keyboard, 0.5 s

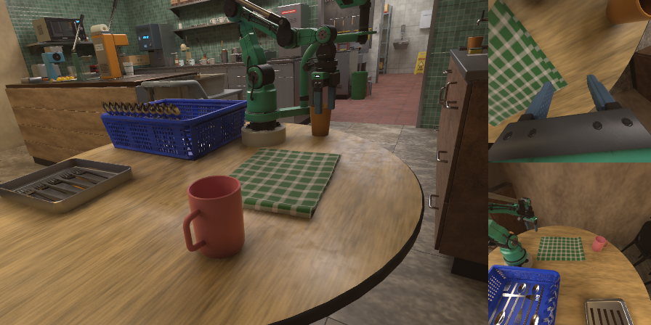R 206 156 769, 1 100 2, 73 -2 68, 51. Camera 278, -3 36 93, 100 8 0

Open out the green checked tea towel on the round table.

> a29 f11 s46 k1 e20 z25
